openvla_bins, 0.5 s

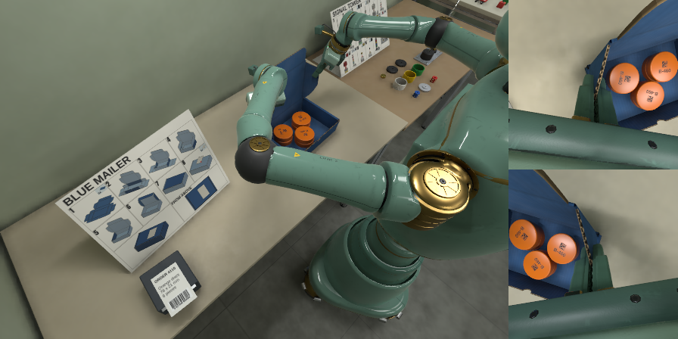R 232 -361 1051, -39 44 81, 29 -78 56, 2. L 27 -195 943, -7 18 98, 97 -23 11, 2. Base. Camera 868, 1 -55 -83

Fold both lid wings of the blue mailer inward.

123 136 123 132 170 185 0 138 124 130 125 85 71 0 128 128 128
